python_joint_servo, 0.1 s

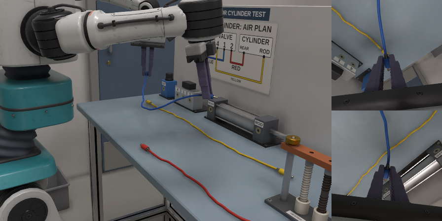R joints 102 50 -95 104 86 -91 115, 501 -264 150, 19 -11 -98, 87 48 12, 14. L joints 117 12 -119 81 107 -82 110, 532 111 152, 13 23 -96, -77 64 5, 14. Torso joints 369. Base. Camera -211 -951 404, 59 75 -30, 79 -62 3
right.servo_j([1.788, 0.877, -1.659, 1.820, 1.504, -1.587, 2.010])
right.gripper.move(0.014)
left.servo_j([2.040, 0.207, -2.072, 1.408, 1.870, -1.434, 1.924])
left.gripper.move(0.014)
torso.move(0.369)
base.move(0.000, 0.000, 0.000)

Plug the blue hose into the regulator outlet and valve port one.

right.servo_j([1.764, 0.764, -1.630, 1.780, 1.501, -1.548, 1.970])
right.gripper.move(0.000)
left.servo_j([2.032, 0.248, -2.071, 1.405, 1.828, -1.424, 1.763])
left.gripper.move(0.000)
